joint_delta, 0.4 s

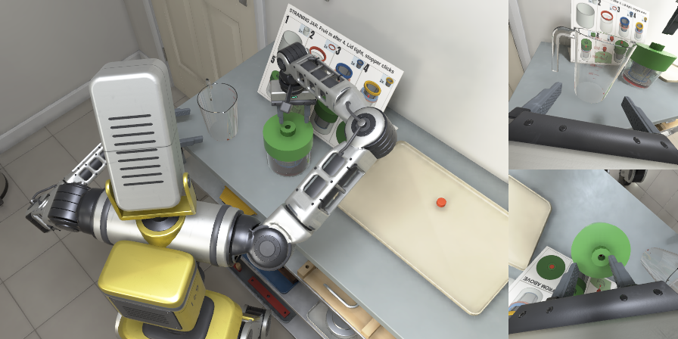R joints -54 144 61 92 118 -83 35, 469 -182 196, 1 0 -100, -22 98 0, 55. L joints 14 43 -22 110 88 -36 138, 494 132 69, 57 -78 -26, -81 -59 1, 110. Torso joints 423. Base. Camera -415 -371 1229, 55 20 -81, 24 -97 -7

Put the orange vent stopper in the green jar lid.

R541366477569465460448498 B500500500
